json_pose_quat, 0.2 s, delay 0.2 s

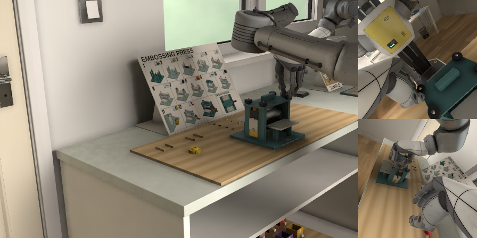R 565 -255 956, 1 0 -100, 51 86 1, 29, tips 15 28 134, 25 73 135, 7 73 135, -11 43 71. L 529 -53 912, 0 -1 -100, 98 -17 0, 9, tips 16 -35 135, 27 -71 138, 6 -50 131, -11 -44 67. Base. Camera -283 1229 1281, 69 -67 -29, -70 -71 -3
{"right": {"position": [0.565, -0.255, 0.956], "rotation": [0.002, 0.265, 0.964, 0.003], "gripper": 0.029, "thumb": [0.015, 0.028, 0.134], "index": [0.025, 0.073, 0.135], "middle": [0.007, 0.073, 0.135], "ring": [-0.011, 0.043, 0.071]}, "left": {"position": [0.529, -0.053, 0.912], "rotation": [0.005, 0.766, 0.643, -0.003], "gripper": 0.009, "thumb": [0.016, -0.035, 0.135], "index": [0.027, -0.071, 0.138], "middle": [0.006, -0.050, 0.131], "ring": [-0.011, -0.044, 0.067]}, "base": [0.000, 0.000, 0.000]}

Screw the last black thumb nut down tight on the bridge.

{"right": {"index": [0.026, 0.073, 0.135], "middle": [0.007, 0.074, 0.135], "ring": [-0.011, 0.043, 0.070]}, "left": {"position": [0.527, -0.048, 0.912], "rotation": [-0.001, 0.640, 0.768, 0.001], "gripper": 0.012, "thumb": [0.016, -0.035, 0.134], "index": [0.026, -0.072, 0.137], "middle": [0.006, -0.053, 0.131], "ring": [-0.011, -0.044, 0.064]}}
